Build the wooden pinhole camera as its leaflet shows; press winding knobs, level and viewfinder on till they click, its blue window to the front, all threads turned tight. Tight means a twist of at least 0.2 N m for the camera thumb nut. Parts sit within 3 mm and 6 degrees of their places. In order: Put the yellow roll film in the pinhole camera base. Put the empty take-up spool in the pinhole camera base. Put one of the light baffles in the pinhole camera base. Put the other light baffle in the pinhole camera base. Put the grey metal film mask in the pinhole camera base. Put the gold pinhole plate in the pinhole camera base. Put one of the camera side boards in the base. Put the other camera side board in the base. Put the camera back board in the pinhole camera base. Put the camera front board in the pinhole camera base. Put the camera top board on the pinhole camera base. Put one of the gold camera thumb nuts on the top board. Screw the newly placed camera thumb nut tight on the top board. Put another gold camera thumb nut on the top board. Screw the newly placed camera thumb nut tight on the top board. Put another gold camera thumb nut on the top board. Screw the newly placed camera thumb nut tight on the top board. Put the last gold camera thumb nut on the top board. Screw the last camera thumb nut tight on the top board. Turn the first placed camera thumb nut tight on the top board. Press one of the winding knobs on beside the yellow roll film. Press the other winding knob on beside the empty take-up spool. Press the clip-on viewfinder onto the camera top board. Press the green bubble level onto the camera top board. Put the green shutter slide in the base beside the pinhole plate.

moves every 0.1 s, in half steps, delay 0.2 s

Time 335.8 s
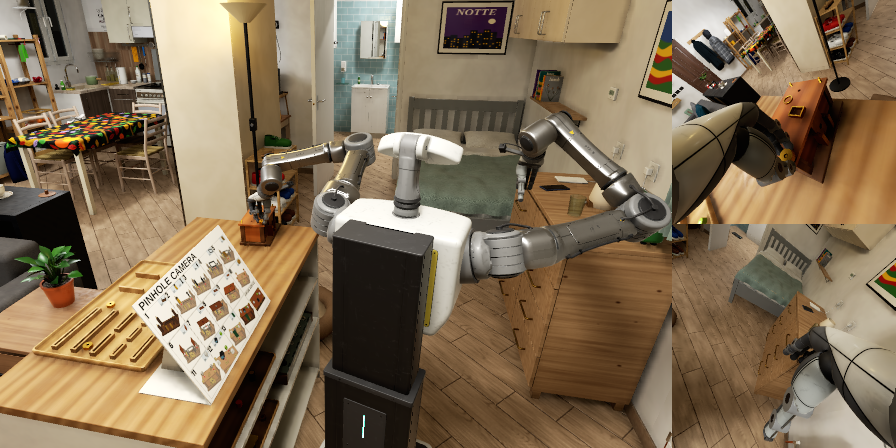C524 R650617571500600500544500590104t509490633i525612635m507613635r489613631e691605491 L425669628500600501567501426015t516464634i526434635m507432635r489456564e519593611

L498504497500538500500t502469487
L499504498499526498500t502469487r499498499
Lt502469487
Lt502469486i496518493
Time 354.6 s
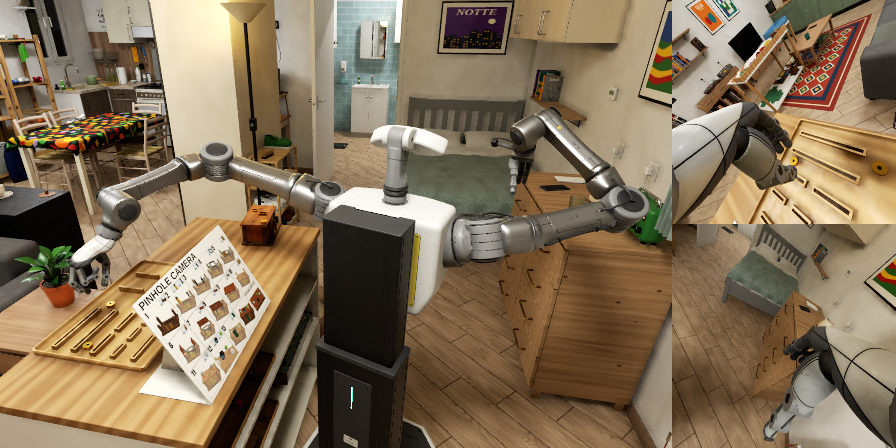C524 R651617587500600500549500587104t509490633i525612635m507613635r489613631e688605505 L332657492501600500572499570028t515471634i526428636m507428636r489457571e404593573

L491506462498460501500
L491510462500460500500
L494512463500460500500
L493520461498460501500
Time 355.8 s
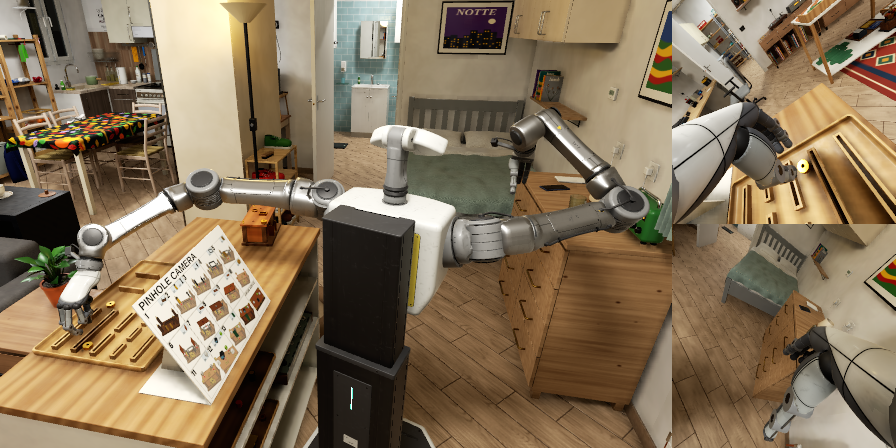C524 R650617587500600500549500587104t509490633i525612635m507613635r489613631e688605505 L328679475500600500514500599028t515471634i526428636m507428636r489457571e397610555

hold
hold
hold
hold
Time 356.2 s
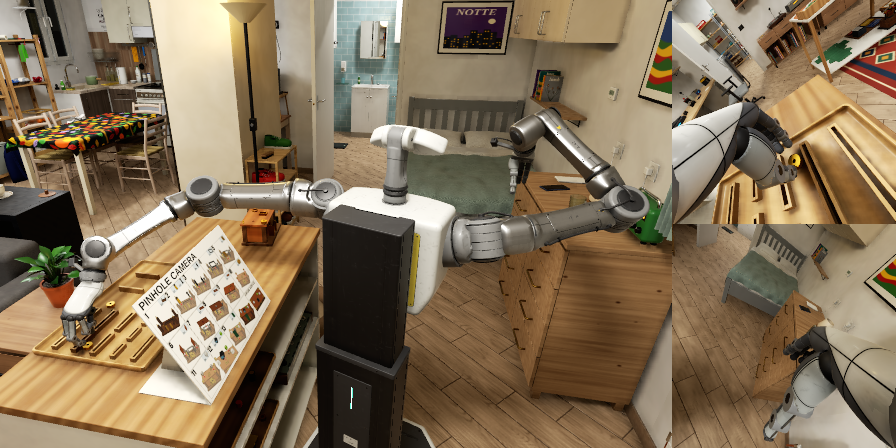C524 R650617587500600500549500587104t509490633i525612635m507613635r489613631e688605505 L328686475500600500514500599028t515471634i526428636m507428636r489457571e397616555

L500514497
L500528497
L500536497500498500500
L500532497
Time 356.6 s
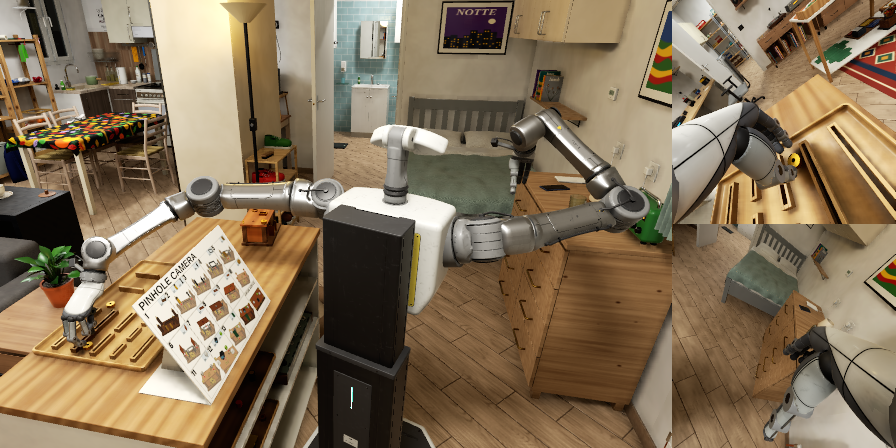C524 R651617587500600500549500587104t509490633i525612635m507613635r489613631e688605505 L328687475500600500514500599028t515471634i526428636m507428636r489457571e397616555

L500520497
L500506497
hold
hold
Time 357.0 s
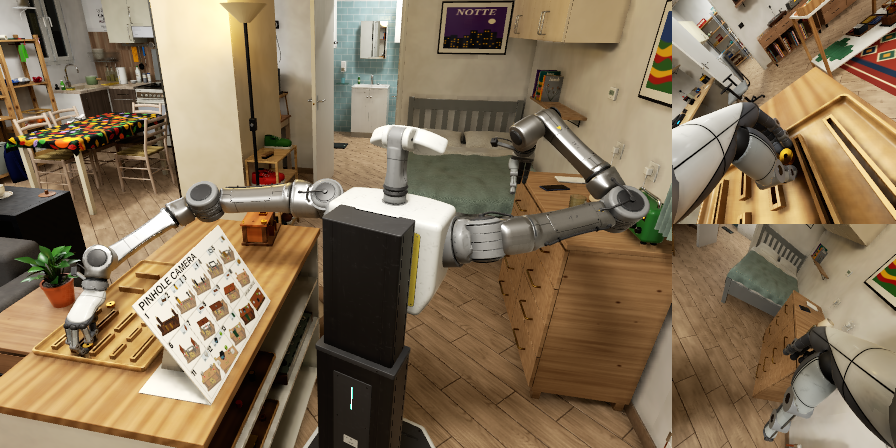C524 R650617587500600500549500587104t509490633i525612635m507613635r489613631e688605505 L328693475500600500514500599028t515471634i526428636m507428636r489457571e397620553

hold
Lt500497500i500504500m500503500
Lt501494500i500507500m500506500
Lt501494500i500507500m500506500
Lt501495500i500508499m500506499
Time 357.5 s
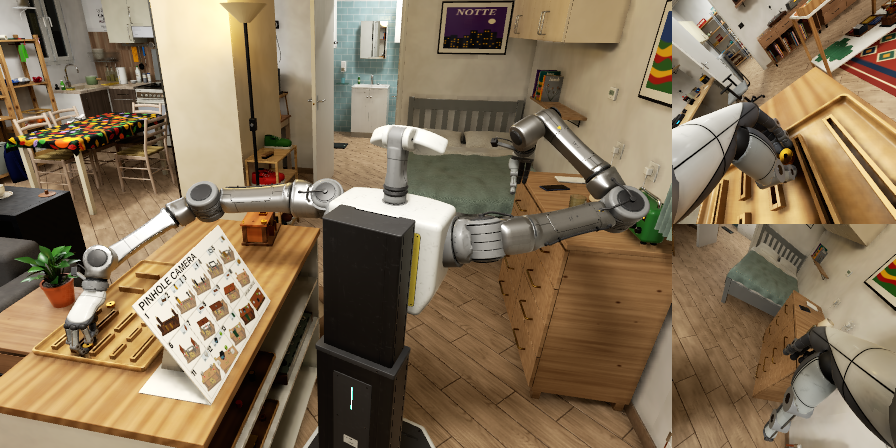C524 R650617587500600500549500587104t509490633i525612635m507613635r489613631e688605505 L328693475500600500514500599024t515470634i526430636m507429636r489457571e397620553

Lt500496499i500504499m500503499
Lt501488497i499506498m500504498r500500498
Lt502481494i498508497m499507497r500500497
Lt502481493i498509496m499508496r500500497
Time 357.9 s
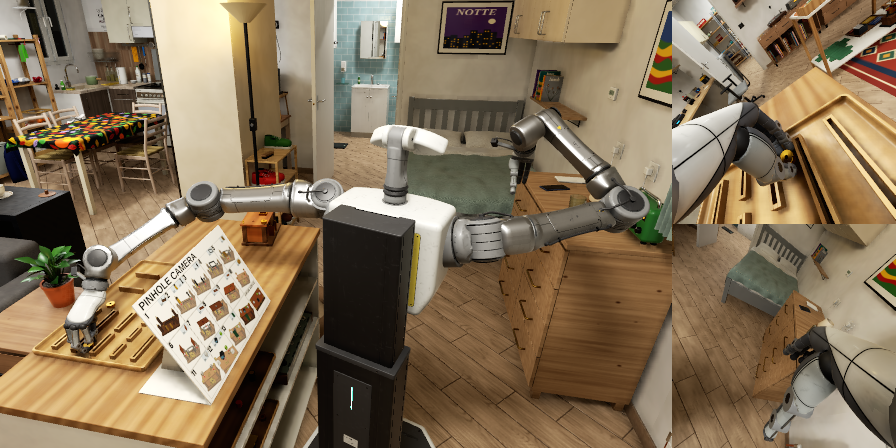C524 R650617587500600500549500587104t509490633i525612635m507613635r489613631e688605505 L328693475500600500514500599018t515468635i526435636m507433636r489457571e397620553

L500496497t502480494i498511496m500509496r500500497
L500478497t502482494r500500497
L500454497t502482495r500500497
L500428497t502482495r500500497
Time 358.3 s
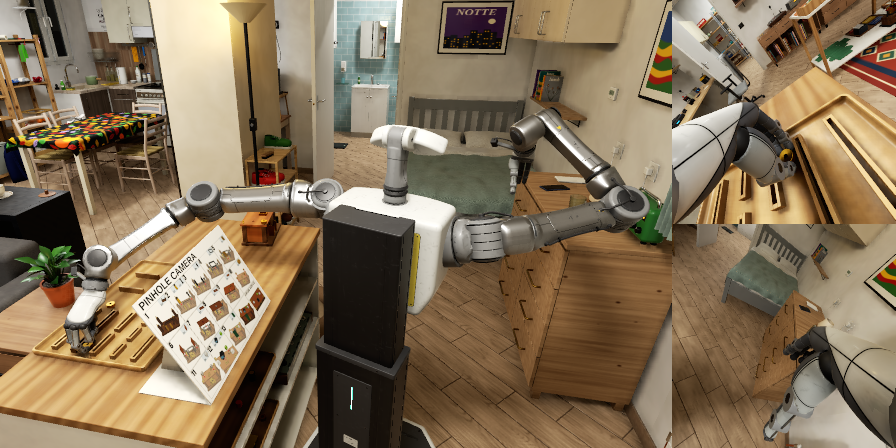C524 R650617587500600500549500587104t509490633i525612635m507613635r489613631e688605505 L328692475500600500514500599016t516466634i526434636m507434635r489456567e397620553

L503410498t502482495r500499497
L502400499t502481494r500499497
L502400499t502481494r500499497
L500412497t502481494r500499498
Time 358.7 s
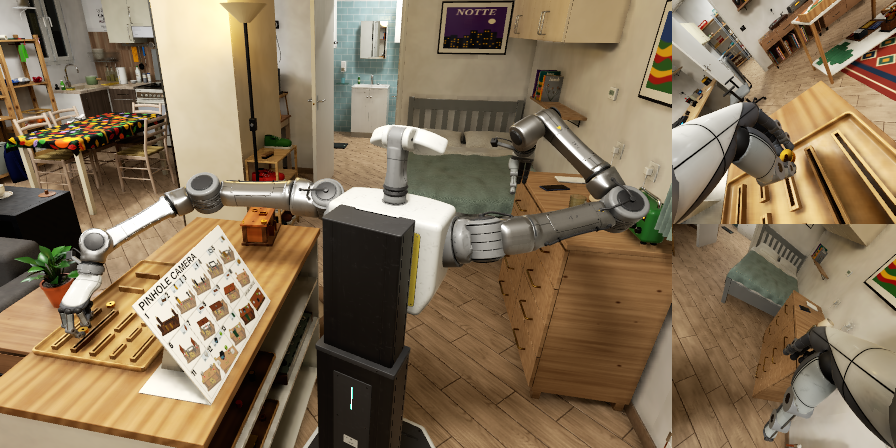C524 R650617587500600500549500587104t509490633i525612635m507613635r489613631e688605505 L328677475500600500514500599016t516467634i526434636m507434635r489456563e397613556

L502428496t502481494r500499499
L500458497t502481494m499508497r500498499
L500484497t502481494
Lt502481494
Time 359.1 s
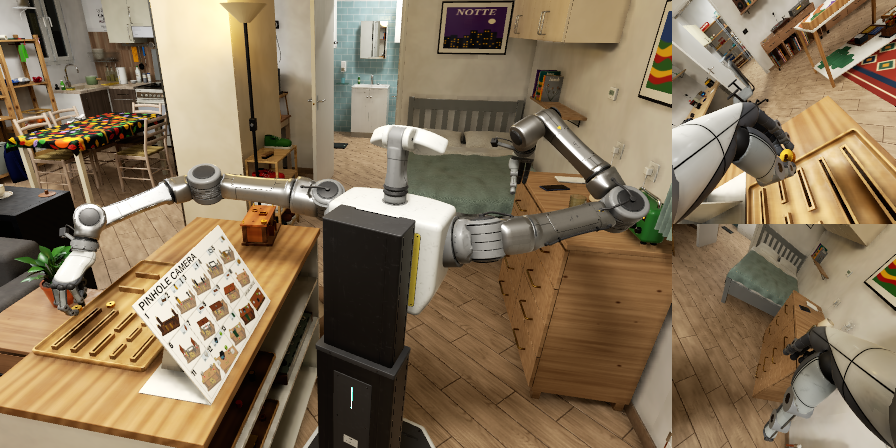C524 R651617587500600500549500587104t509490633i525612635m507613635r489613631e688605505 L328661475500600500514500599016t516466634i526434636m507434635r489454561e398606557

Lt502481494
Lt502481494
Lt502481494
Lt502481494
L502500496t502481494
Lt502481494
Lt502481494
Lt502481494
Lt502481494
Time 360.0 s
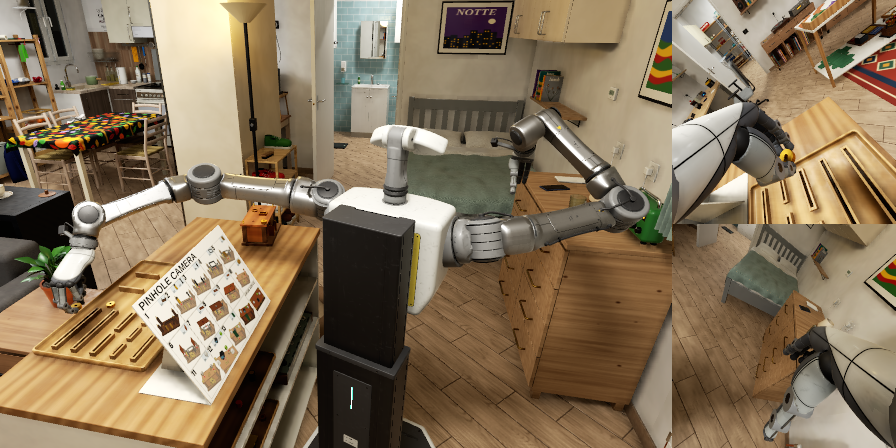C524 R650617587500600500549500587104t509490633i525612635m507613635r489613631e688605505 L328661475500600500514500599016t516466634i526434636m507434635r489453560e398606557

L502498503500508500500t502481494
L505498511500520500500t502481494
L505496518500530500500t502481494
L506496523500536500500t502481494
L509496523500538500500t502481494
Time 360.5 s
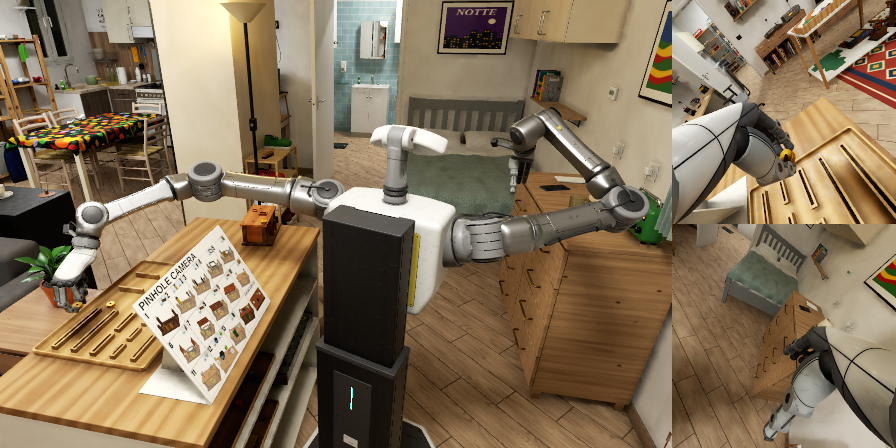C524 R650617587500600500549500587104t509490633i525612635m507613635r489613631e688605505 L329661477500600500522500597016t516466634i526434636m507434635r489453560e398605559

L509496523500540500500t502481494
L507496524500540500500t502481494
L507496524500540500500t502481494
L507496524500540500500t502481494
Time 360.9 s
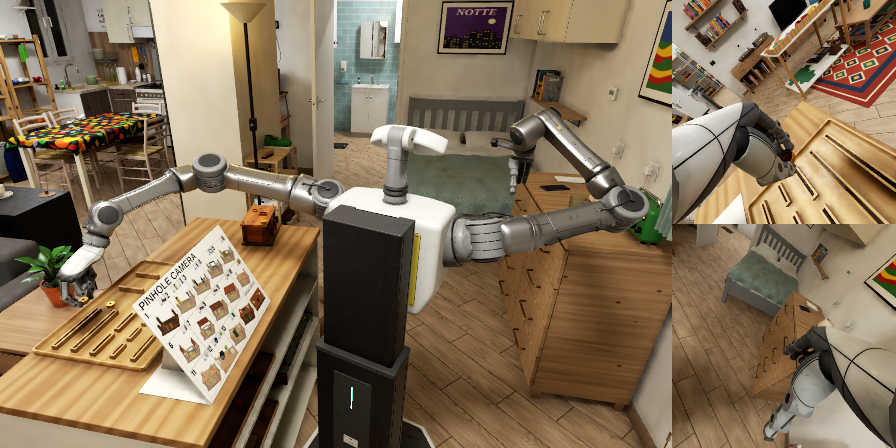C524 R650617587500600500549500587104t509490633i525612635m507613635r489613631e688605505 L330660482500600500548500588016t516466634i526434636m507434635r489453560e400600566

L507496524500540500500t502481494
L507496524502538499500t502481494
L507496524502538499500t502481494
L507496524502540499500t502481494
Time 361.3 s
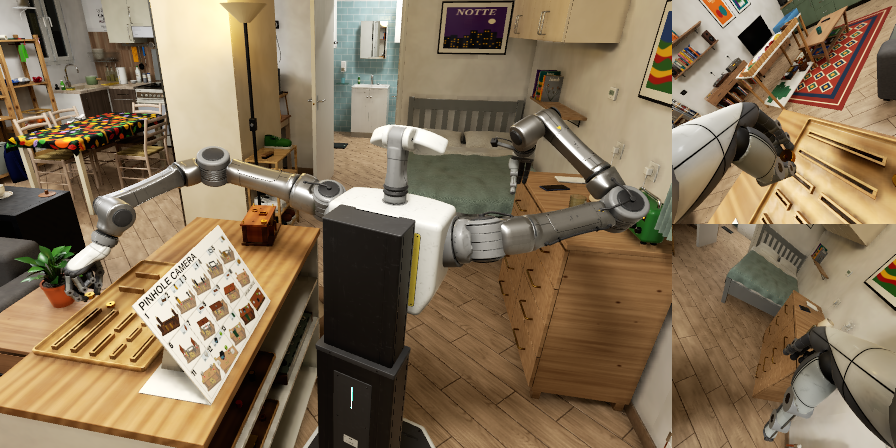C524 R651617587500600500549500587104t509490633i525612635m507613635r489613631e688605505 L331660488500600499571501571016t516466634i526434636m507434635r489453560e402596570

L507498524500540500500t502481494
L508496521500540500500t502481494
L508496521502540499500t502481494
L506496523503540500500t502481494
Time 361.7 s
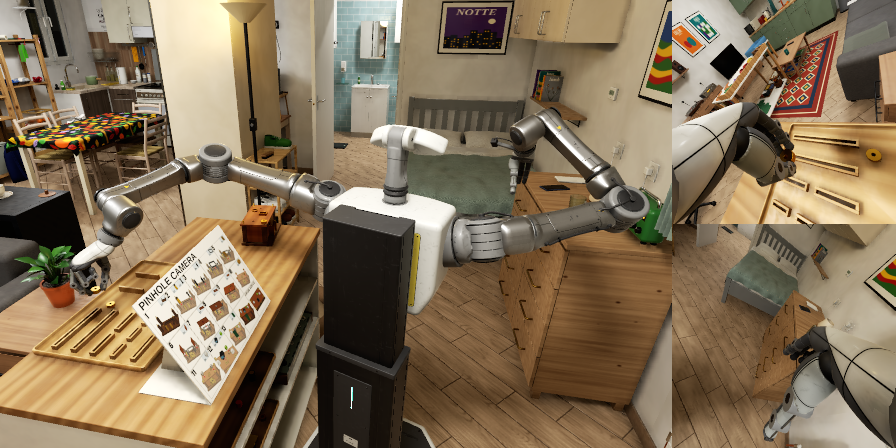C524 R651617587500600500549500587104t509490633i525612635m507613635r489613631e688605505 L333659493500600499587501548016t516466634i526434636m507434635r489453560e403594571

L507498524503540500500t502481494
L508498526502540499500t502481494
L509496528502540499500t502481494
L513496532502540499500t502481494
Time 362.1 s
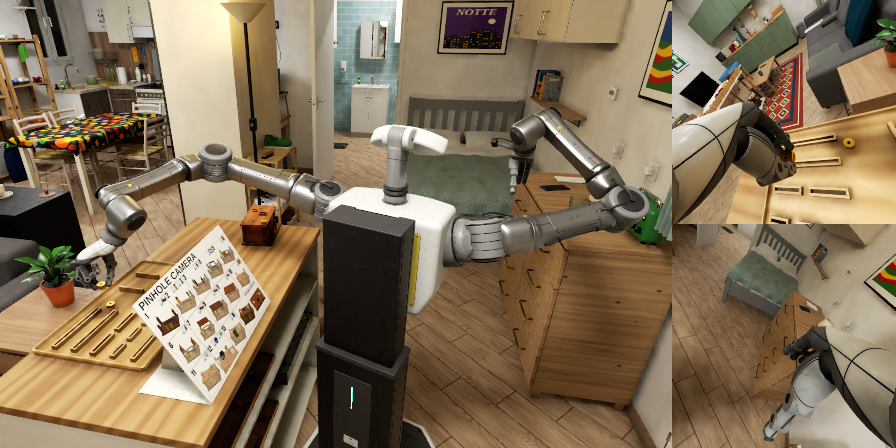C524 R650617587500600500549500587104t509490633i525612635m507613635r489613631e688605505 L334659499499600499598501522016t516466634i526434636m507434635r489453560e403593571

L516498540502540499500t502481494
L521498554502538499500t502481494i497512497
L529498573503534498500t502481494
L539498590503520498500t502481494
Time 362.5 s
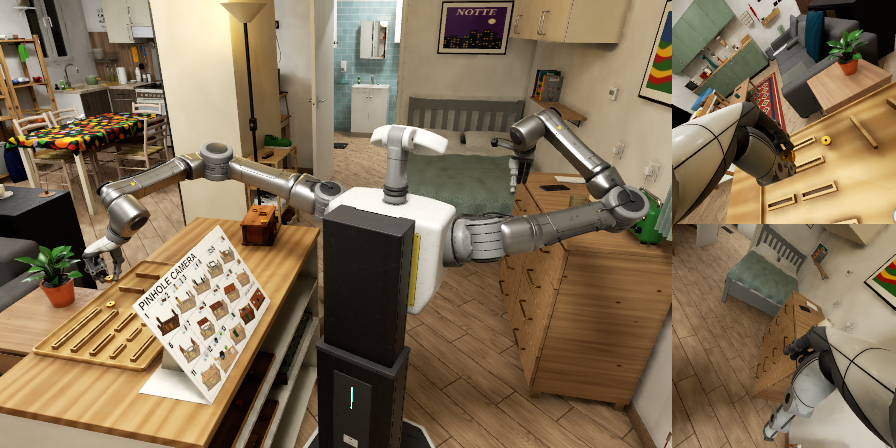C524 R651617587500600500549500587104t509490633i525612635m507613635r489613631e688605505 L336659507499600499600501494016t516466634i526434636m507434635r489453560e403592572

L544500601502502499500t502481494i498512496
L547500606500488497500t502481494e558478604
L549500605500482497500t501481494e566482605
L548500603500482497500t501481494e574486602
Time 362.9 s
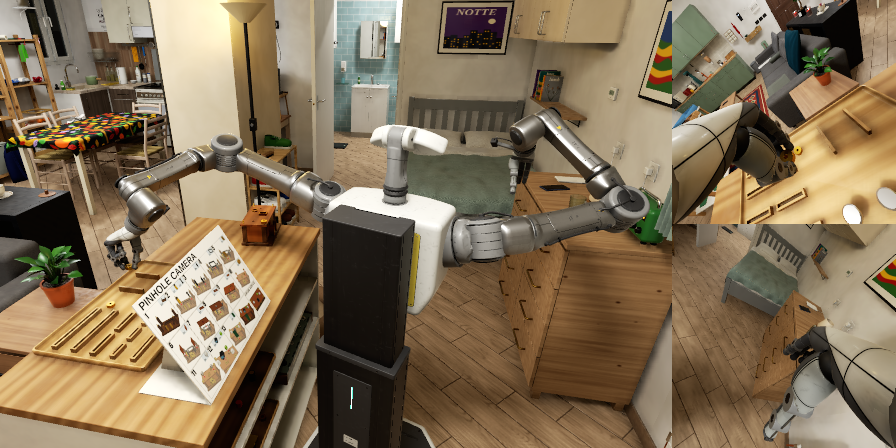C524 R650617587500600500549500587104t509490633i525612635m507613635r489613631e688605505 L344659526498600499599501484016t516466634i526434636m507434635r489453560e409589585

L548500603500480497500t501481494
L548500603500480497500t501481494
L548498603502480499500t501481494m500507498
L548500603502480499500t501481494
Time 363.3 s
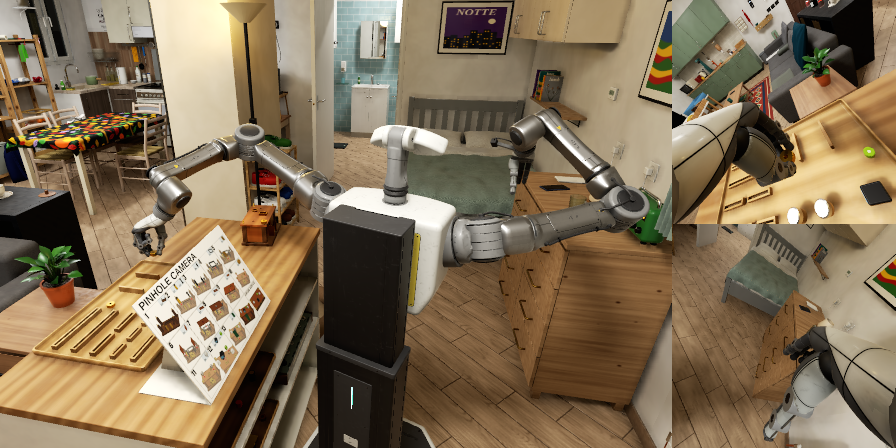C524 R650617587500600500549500587104t509490633i525612635m507613635r489613631e688605505 L353659547499600499600501498016t516466634i526434636m507434635r489453560e424586605

L548500603499480498500t501481494
L546500604499480498500t501481494
L546500604499480498500t501481494
L546500604500480500500t501481494
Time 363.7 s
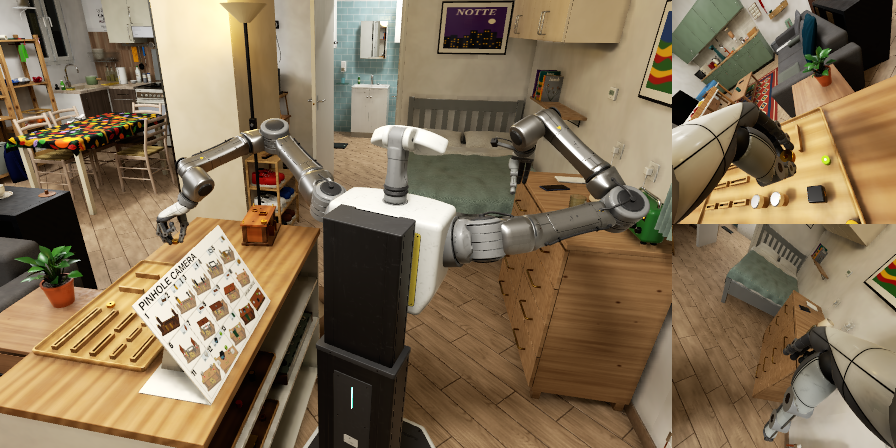C524 R651617587500600500549500587104t509490633i525612635m507613635r489613631e688605505 L363659569499600499599501512016t516466634i526434636m507434636r489453560e444584622

L546500604500480500500t501481494
L548500603500480500500t501481494
L547500602499480498500t501481494
L545500603500480497500t501481494
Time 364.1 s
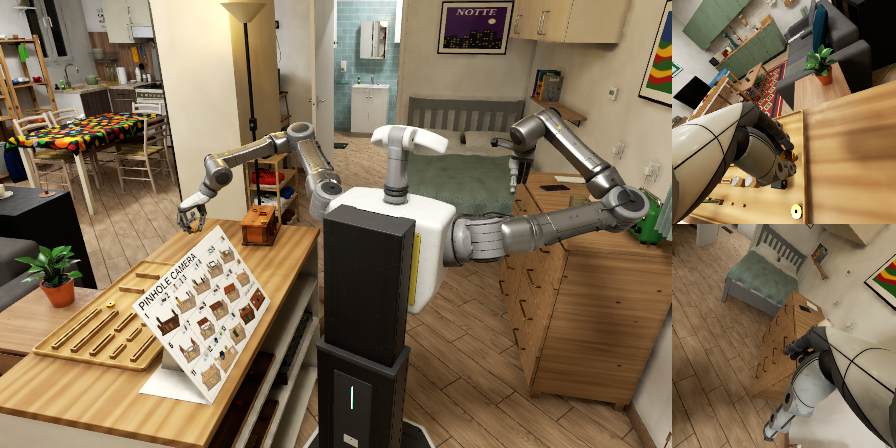C524 R651617587500600500549500587104t509490633i525612635m507613635r489613631e688605505 L373660591499600500597501526016t516466634i526434636m507434636r489453560e467589634

L545500603502480499500t501481494
L546500604500480500500t501481494
L546500604500480500500t501481494e572566508
L545500603502480499500t501481494e558552503
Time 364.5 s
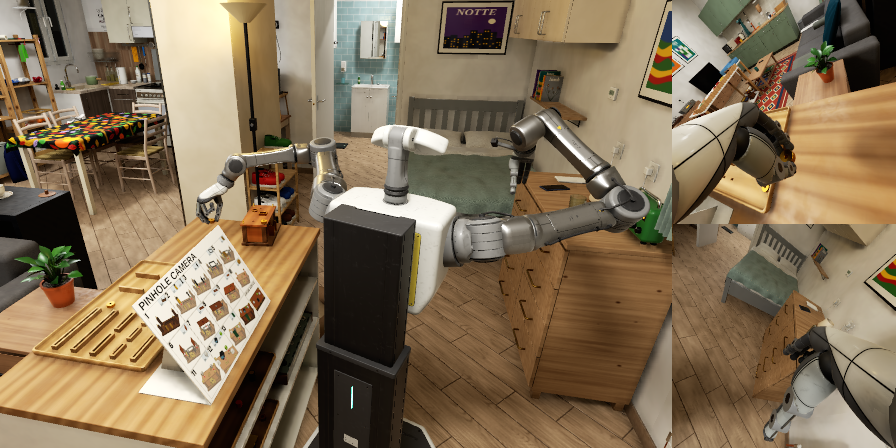C524 R651617587500600500549500587104t509490633i525612635m507613635r489613631e688605505 L382660613500600499592501540016t516466634i526434636m507434636r489453560e486604641

L545500603502480499500t501481494e546540500
L545500603502480499500t501481494e534536500
L544500606502480499500t501481494e523530498
L544500606502480499500t501481494e512522499
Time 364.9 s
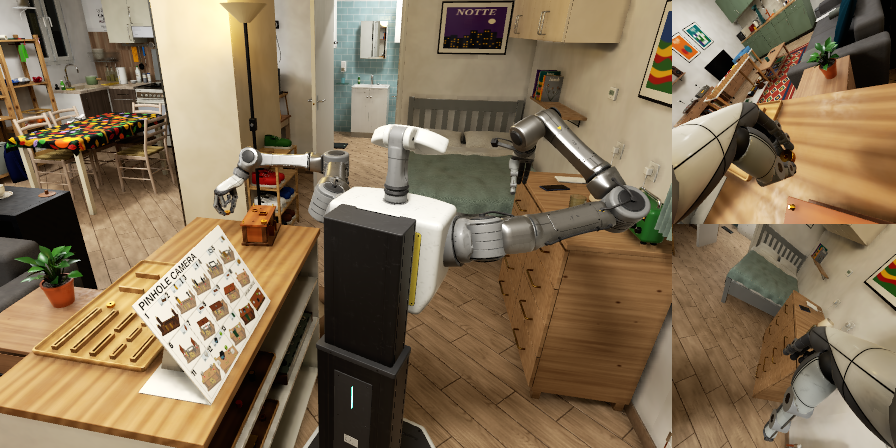C524 R651617587500600500549500587104t509490633i525612635m507613635r489613631e688604505 L392660634500600499585501552016t516466634i526434636m507434636r489453560e499616642

L545500603502480499500t501481494e504514499
L545498603502480499500t501481494e494502502
Re499502506 L545498603502482499500t501481494e485502503
L540500592502484499500t501481494e475498503
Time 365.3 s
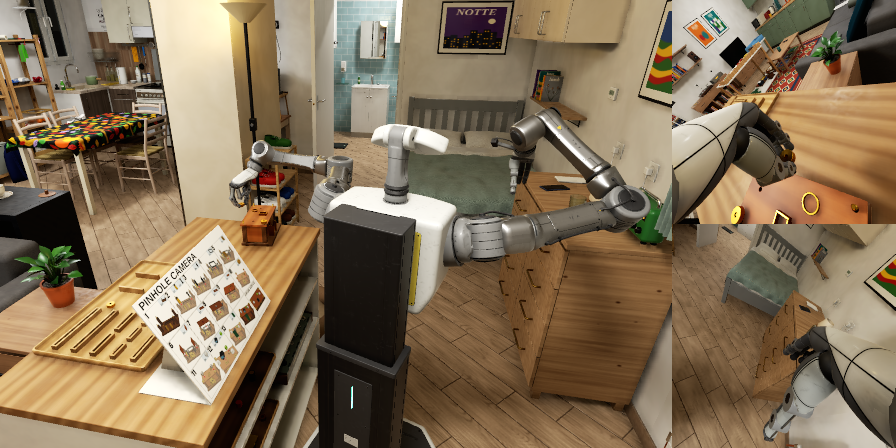C524 R651617587500600500549500587104t509490633i525612635m507613635r489613631e688604505 L401661656499600499577501564016t516466634i526434636m507434636r489453560e502621641

L529506570503486498500t501481494
L517516542503492498500t501481494
L505518518t501481494
L500514503t501481494
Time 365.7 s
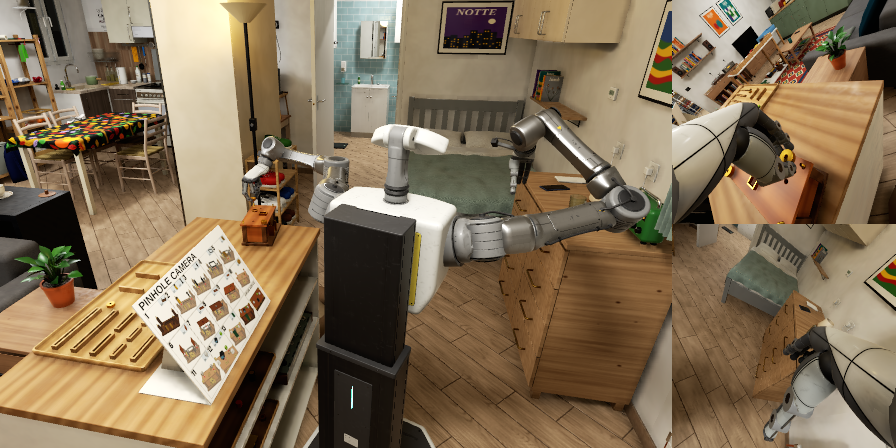C524 R651617587500600500549500587104t509490633i525612635m507613635r489613631e688604505 L409663673499600498569502573016t516466634i526434636m507434636r489453560e498622642

Lt501481494
L500498497502500499500t501481494
Lt501481494
Lt501481494
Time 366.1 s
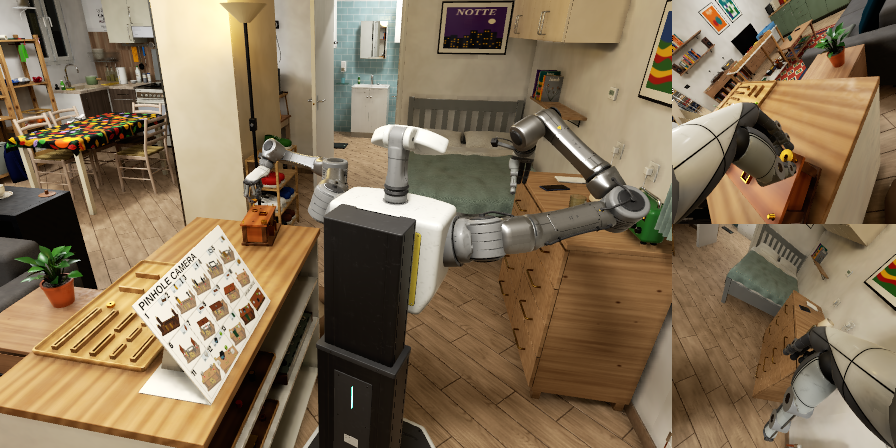C524 R651617587500600500549500587104t509490633i525612635m507613635r489613631e688604505 L409665675500600499569501573016t516466634i526434636m507434636r489453560e497623642

Lt501481494
Lt500481494
L498496497t500481494m500508497
Lt500481494
Lt500481494
Lt500481494
Lt500481494
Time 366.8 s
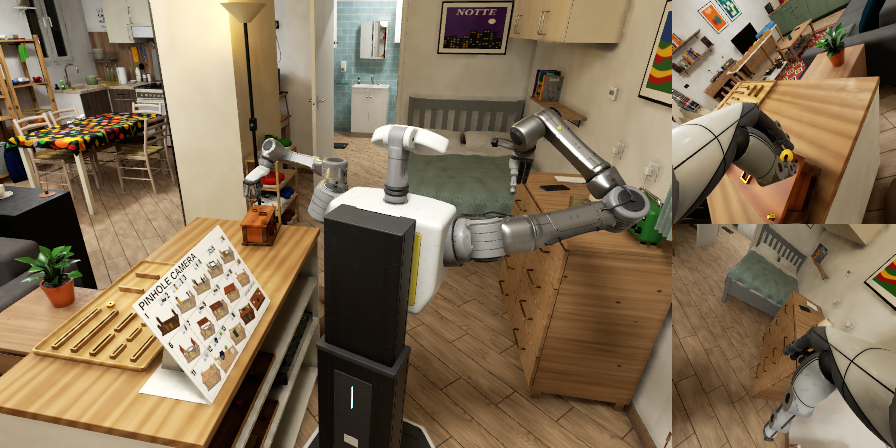C524 R651617587500600500549500587104t509490633i525612635m507613635r489613631e688604505 L409665675500600499569500573016t516466634i526434636m507434636r489453560e497623642

Lt500481494
L499500496t500481494
L497504495t500481494
L498506497t500481494
L499504496t500481494
L500504497t500481494
Lt500481494
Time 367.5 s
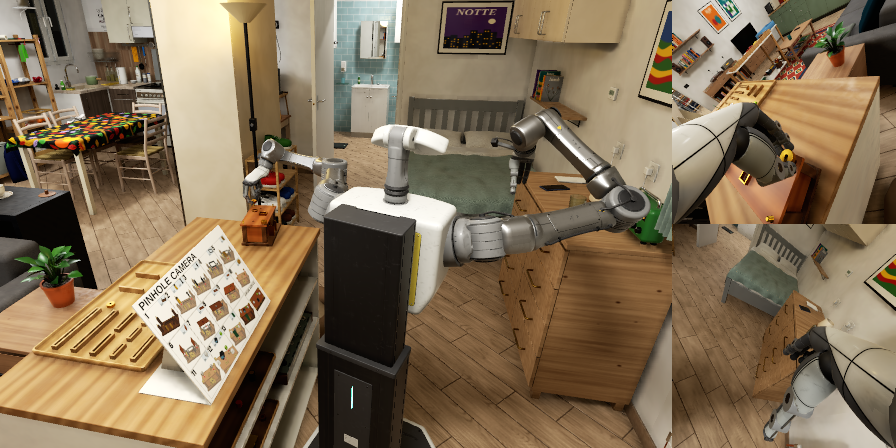C524 R651617587500600500549500587104t509490633i525612635m507613635r489613631e688604505 L409666675500600499569500573016t516466634i526434636m507434636r489453560e496624642

L500504497t500481494
L500504497t500481494
L502508496t500481494
L502508496t500481494
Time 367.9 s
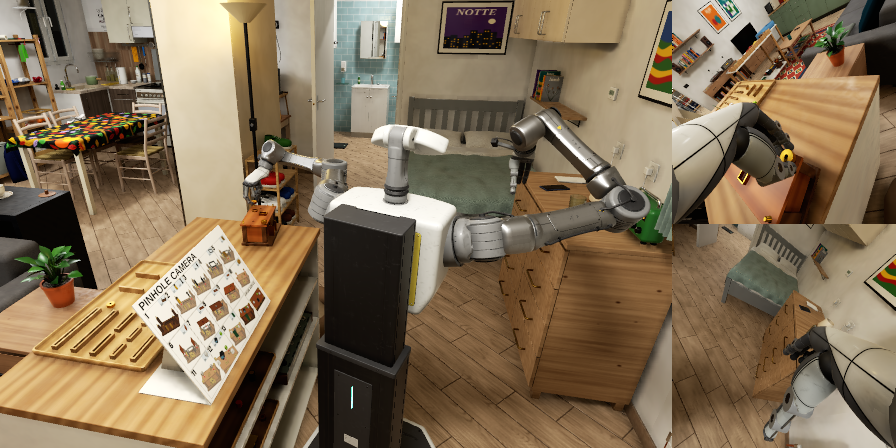C524 R651617587500600500549500587104t509490633i525612635m507613635r489613631e688604505 L409667675500600499569500573016t516466634i526434636m507434636r489453560e496625642

Lt500481494
L500496497t500481494m499507497
Lt500481494
Lt500481494
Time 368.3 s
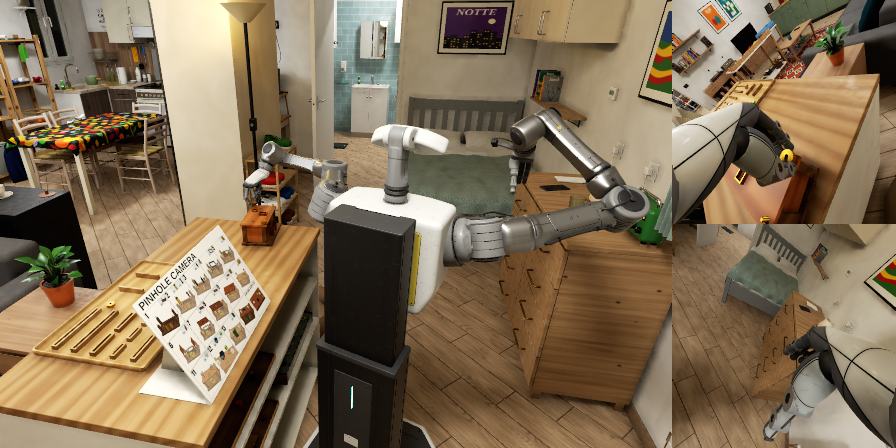C524 R651617587500600500549500587104t509490633i525612635m507613635r489613631e688604505 L409668675500600499569501573016t516467634i526435636m507434636r489453560e497625642

L502498496t500481494m500507497
Lt500481494
Lt500481494
Lt500482494
L502498496503506500500t500483495i498511496m500506497
L502498496503514500500t500483495
L505498497502524499500t500484495m500505498
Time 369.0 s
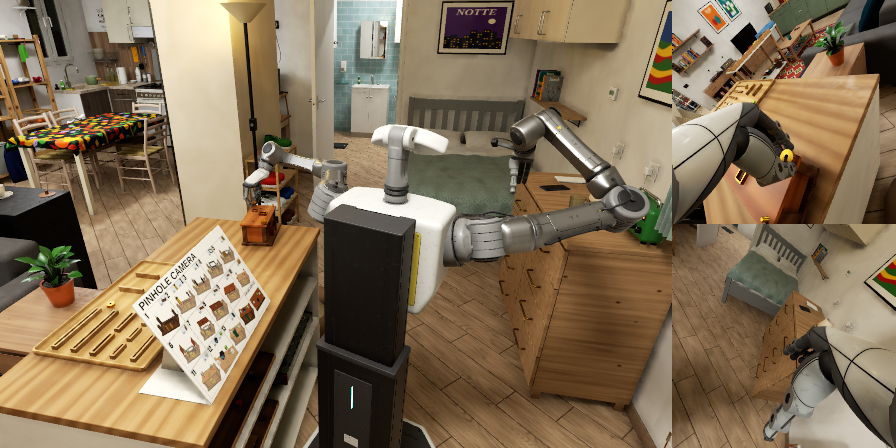C524 R651617587500600500549500587104t509490633i525612635m507613635r489613631e688604505 L409668675500600499569501573016t516467634i526435636m507434636r489453560e496625642

L505498497500536500500t500484495
L503498498500562500500t500485495e560494492
L503498498501586502500t500485496i498510497
L505498497501598502500t500485496
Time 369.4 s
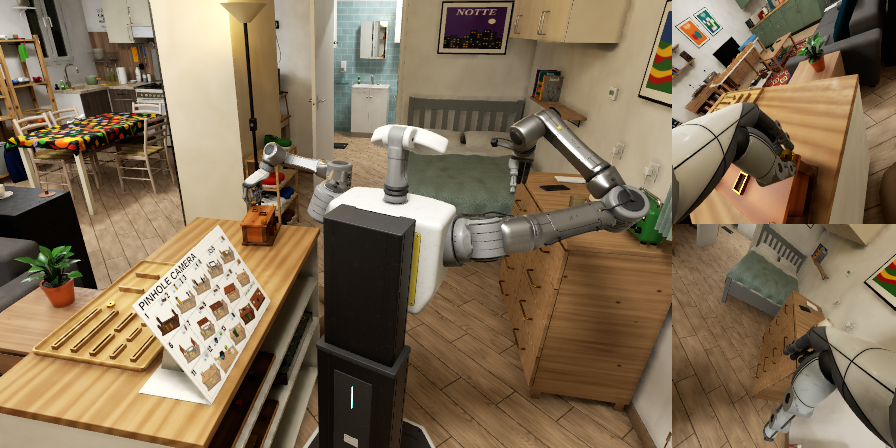C524 R650617587500600500549500587104t509490633i525612635m507613635r489613631e688604505 L409668675500600500582500557016t516467634i526434636m507434636r489453560e501626641

L504498495501600502500t500485496e549440493
L501498494501596502500t500486496i498511496
L501498494500590503500t500486496e495388493
L501498494500584503500t500486496
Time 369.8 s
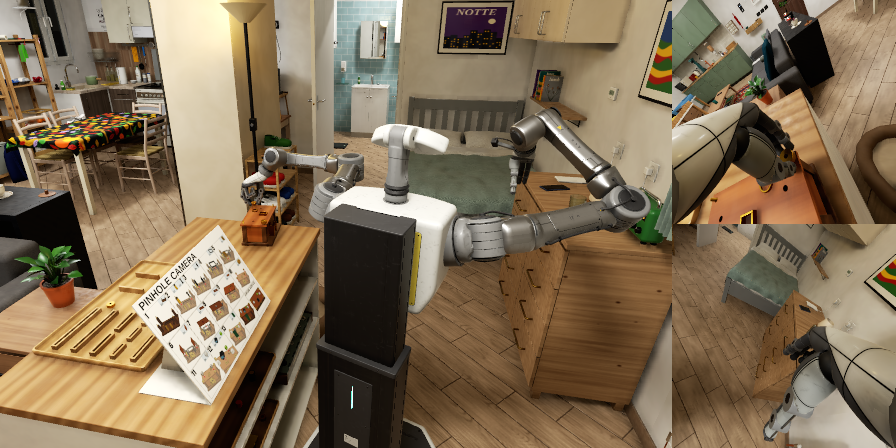C524 R651617587500600500549500587104t509490633i525612635m507613635r489613631e688604505 L409668675501600501600499493016t516466634i526434636m507433636r489453560e513618640

L501496494500582500500t500486496
L499498496500584500500t500486496
L498498494500588500500t500486496
L498498494502594499500t500486496
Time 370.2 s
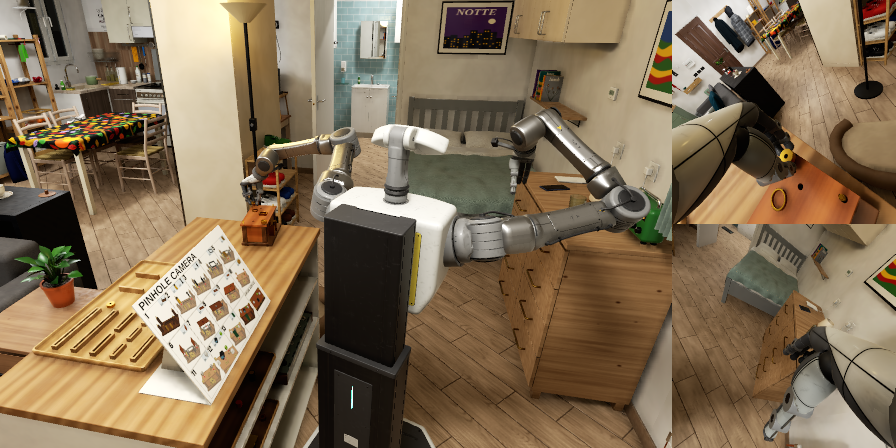C524 R651617587500600500549500587104t509490633i525612635m507613635r489613631e688604505 L409668675500600500579500438016t516466634i527434636m507433636r489453560e507595638

L499498496502600499500t500486496e391460483
L498496497502602499500t500486496
L498498497502602499500t500486496
L498498497502602499500t500486496e400512487
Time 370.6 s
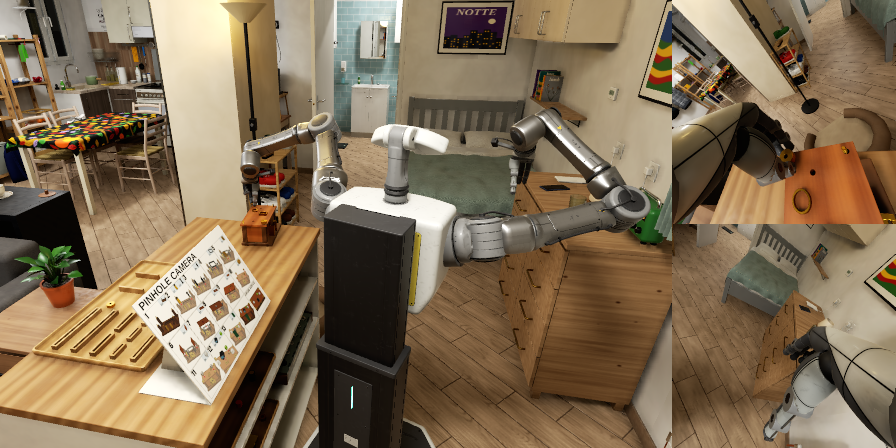C524 R651617587500600500549500587104t509490633i525612635m507613635r489613631e688604505 L409668674499600500524500403016t516466634i526434636m507433636r489453560e488581635

L498498497502602499500t500486496
L498498497502602499500t500486496
L498496497500592500500t500486496e429544493
L498496497499558498500t500486496
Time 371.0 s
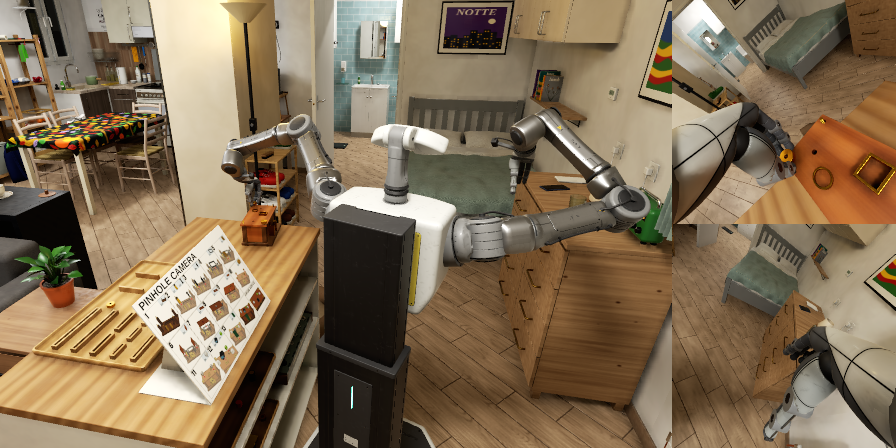C524 R651617587500600500549500587104t509490633i525612635m507613635r489613631e688604505 L409668674499600501454500411016t516466634i526434636m507434636r489453560e469583632

Lt500486496
L499496496502504499500t500486496
Lt500486496
Lt500486496
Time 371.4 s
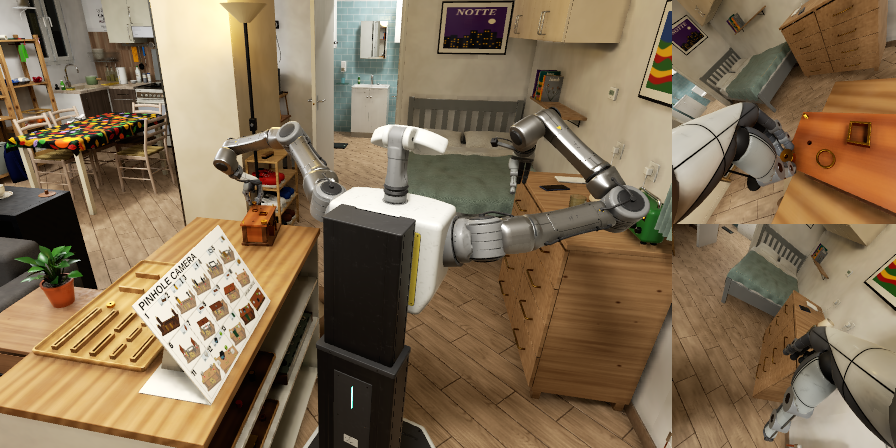C524 R651617587500600500549500587104t509490633i525612635m507613635r489613631e688605505 L409668674500600500427500432016t516466634i526434636m507434636r489453560e459589631

Lt500490497i498508498m500504498
L499498496500498500500t500497499i499502499m500501499
L499498496500494500500t500501500i500500499m500499500
L499498496500486500500i500500499
L501498494500472500500t500501500i500500499
